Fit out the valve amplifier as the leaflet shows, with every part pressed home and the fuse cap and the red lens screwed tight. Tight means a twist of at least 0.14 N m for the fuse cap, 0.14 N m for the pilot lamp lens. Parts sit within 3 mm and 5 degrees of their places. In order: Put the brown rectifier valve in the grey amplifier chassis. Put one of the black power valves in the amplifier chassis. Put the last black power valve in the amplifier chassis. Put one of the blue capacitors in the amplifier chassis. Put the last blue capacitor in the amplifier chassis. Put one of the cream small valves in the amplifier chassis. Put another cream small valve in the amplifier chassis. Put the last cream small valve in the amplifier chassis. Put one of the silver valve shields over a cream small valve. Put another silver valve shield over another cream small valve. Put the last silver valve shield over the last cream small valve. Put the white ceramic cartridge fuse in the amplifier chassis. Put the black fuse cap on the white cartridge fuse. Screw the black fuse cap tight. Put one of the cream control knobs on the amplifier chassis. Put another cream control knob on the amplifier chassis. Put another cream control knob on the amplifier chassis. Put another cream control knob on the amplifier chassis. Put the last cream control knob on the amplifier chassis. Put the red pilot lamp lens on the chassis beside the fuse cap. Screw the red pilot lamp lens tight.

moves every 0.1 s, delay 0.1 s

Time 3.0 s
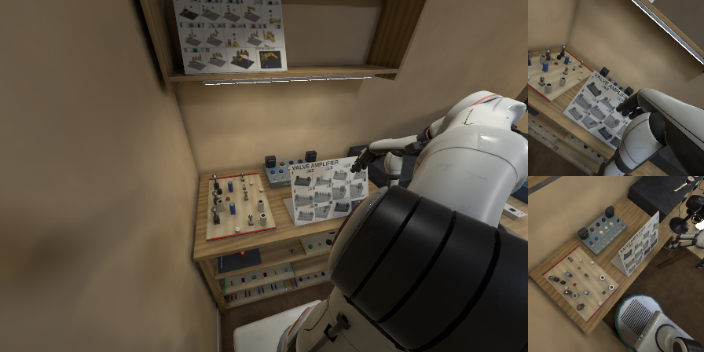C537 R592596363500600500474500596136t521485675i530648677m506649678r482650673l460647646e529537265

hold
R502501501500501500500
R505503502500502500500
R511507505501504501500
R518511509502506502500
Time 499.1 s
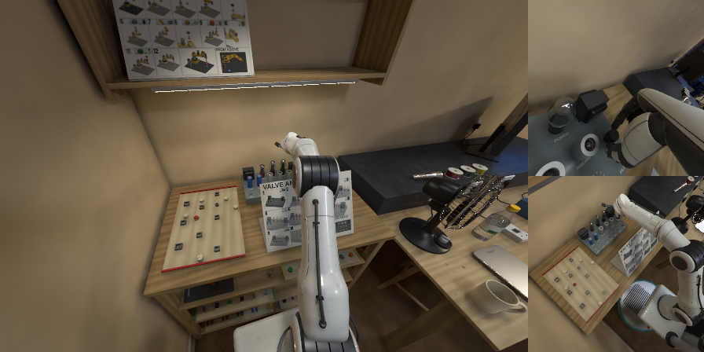C538 R551658458500600500578500563015t516540676i527591678m509562594r486559584l469558576e527566333

Rt488509500i511491500r500499502
Rt497510500i503491499m500500502l500499501
Rt505511499i496490498r500500501
Rt509511499i494489497m500500501r500500501l500500501
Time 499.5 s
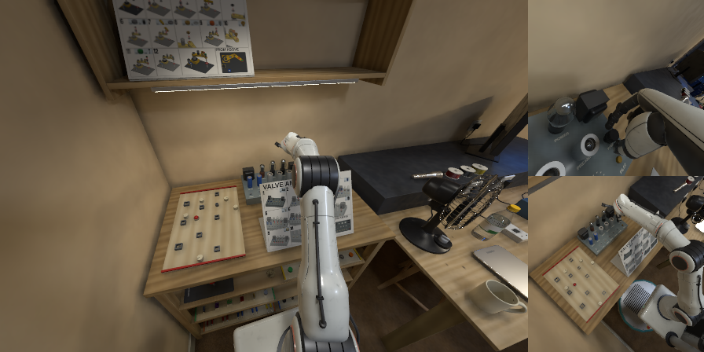C538 R551658458500600500578500563000t503551677i540581677m509562596r486558586l469558578e527566333

Rt510506500i495492498m500500501r500500501l501500501
Ri496493498r500500501
Rt511505499i495494497m500500501
Rt511505498i494494497r500500501l500500501
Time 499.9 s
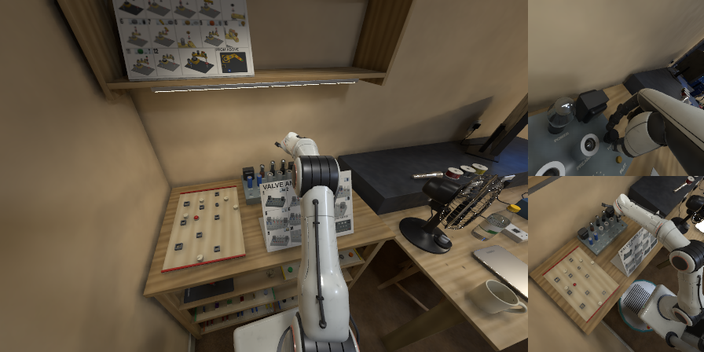C538 R551658458500600500578500563000t506551677i537580678m509562597r486558587l470558579e527566333

Rt512506498i493494497
Rt513507498i493493497
Rt513508497i493492496m500500501
Rt512509497i494491497
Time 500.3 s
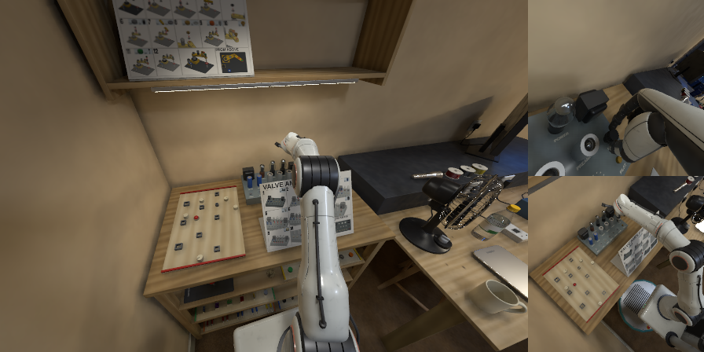C538 R552658458500600500578500563005t512547677i530584678m509562598r486558588l469558580e527566333

Rt511511497i496490497
Rt504499500i497502500
Rt502496500i498505500
Rt501495500i500505500
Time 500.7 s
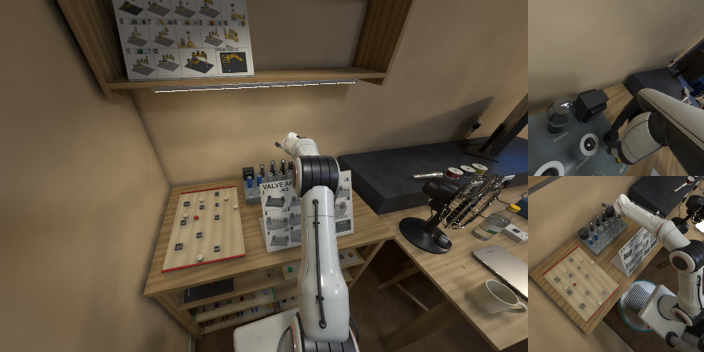C538 R552658458500600500578500563011t520543677i522588678m509562599r486558588l469558580e527566333

Rt496497500i504503500
Rt489501500i511499500
Rt483507500i515494500
Rt485510500i514491500
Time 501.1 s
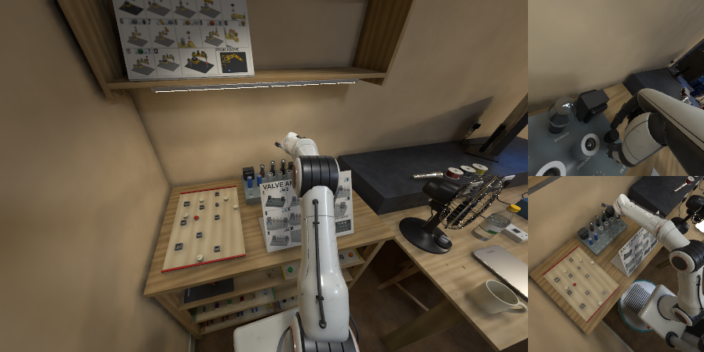C538 R551658458500600500578500563016t516540677i527591678m509562599r486558588l469558580e527566333

Rt493510499i507491499
Rt502510499i499491498
Rt508511499i494489497
Rt510507500
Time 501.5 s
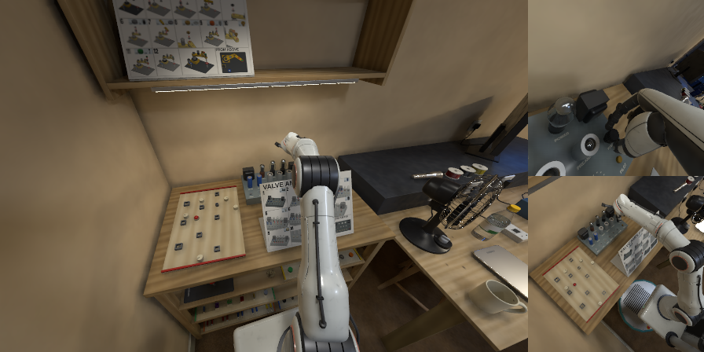C538 R551658458500600500578500563000t504552677i539580677m509562599r486558588l469558580e527566333

Ri495493498
Rt510505499i495494498
Rt510505498i494494497
R500500499t512505498i494494497
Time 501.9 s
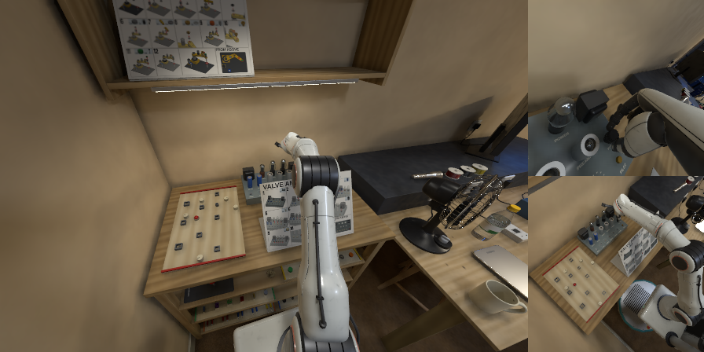C538 R551658458500600500578500563000t507550677i535581678m509562599r486558588l469558580e527566333

Rt512507498i493494497
Rt513508498i493493497
Rt512509497i493492497
Rt511510497
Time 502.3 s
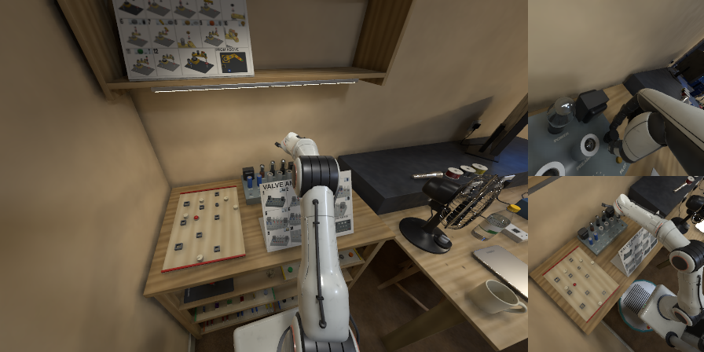C538 R552658458500600500578500563007t515545677i527585678m509562599r486558588l469558580e527566333

Rt505499499i496501499
Rt504497500i498504500
Rt504495500i499506500
Rt499497500i502504500
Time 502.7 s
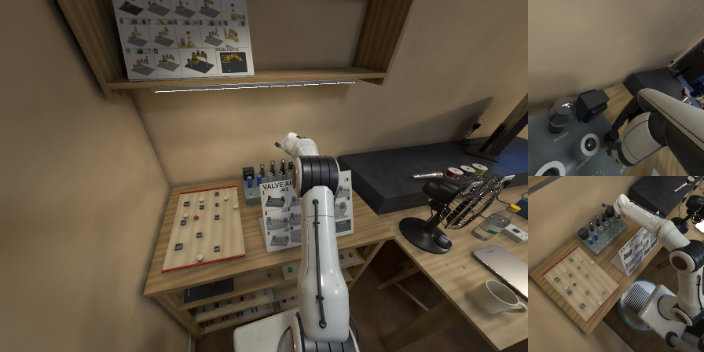C538 R551658458500600500578500563013t520542677i522589678m509562599r486558588l469558580e527566333

Rt492500500i509501500
Rt485505500i514496500
Rt484509500i516492500
Rt490509500i510491500
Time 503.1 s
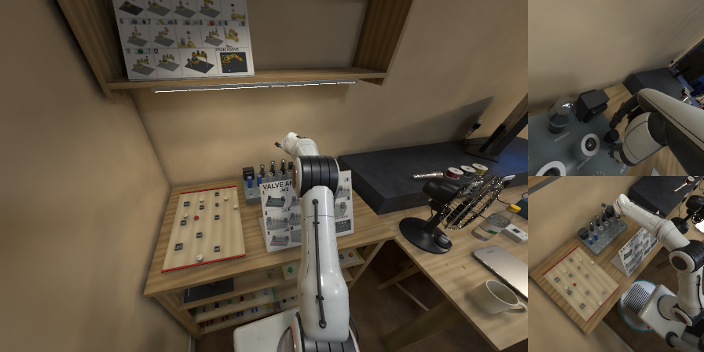C538 R551658458500600500578500563014t512541677i531590678m509562599r486558588l469558580e527566333

Rt499510499i502491499
Rt506511499i495489498
Rt509511499i494489497
Rt509506500i495493498
